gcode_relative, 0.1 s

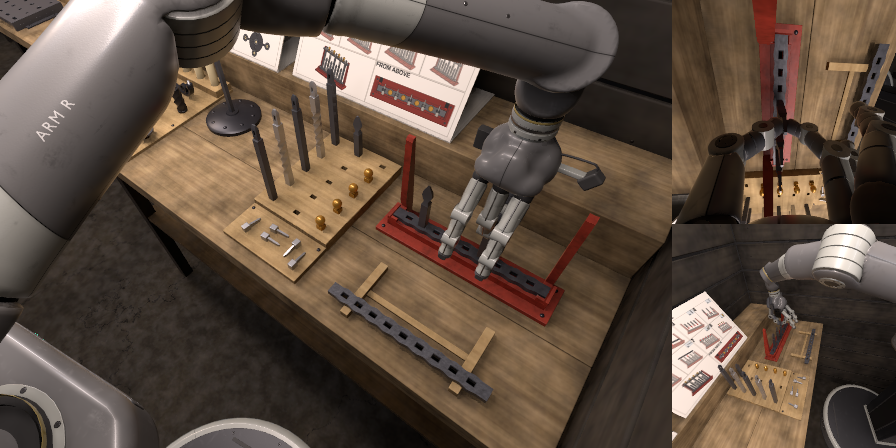R 635 -303 135, -9 2 -100, -98 20 9, 0, tips 0 -12 175, 30 95 176, 0 10 177, -30 95 176. Base. Camera 170 -303 668, 52 33 -79, 47 -88 -6

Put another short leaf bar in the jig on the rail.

G91 G1 X-0.1 Y1.2 Z-1.3 A0.2 B0.5 C0.0 S0.0
